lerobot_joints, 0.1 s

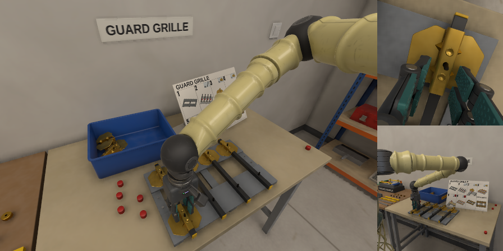R joints 82 71 66 129 66 68 101, 495 -324 46, 0 0 -100, 61 79 0, 36. Torso joints 751. Base. Camera 374 -73 555, 30 -75 -58, -92 -38 1
{"j1.pos": 81.6, "j2.pos": 70.6, "j3.pos": 66.0, "j4.pos": 128.9, "j5.pos": 66.5, "j6.pos": 67.7, "j7.pos": 101.3, "grip.pos": 32, "t1.pos": 750.7, "forward.pos": 0.0, "left.pos": 0.0, "turn_left.pos": 0.0}

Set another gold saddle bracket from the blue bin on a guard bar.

{"j1.pos": 82.9, "j2.pos": 71.5, "j3.pos": 66.3, "j4.pos": 130.0, "j5.pos": 67.5, "j6.pos": 68.7, "j7.pos": 100.9, "grip.pos": 32, "t1.pos": 750.9, "forward.pos": 0.0, "left.pos": 0.0, "turn_left.pos": 0.0}
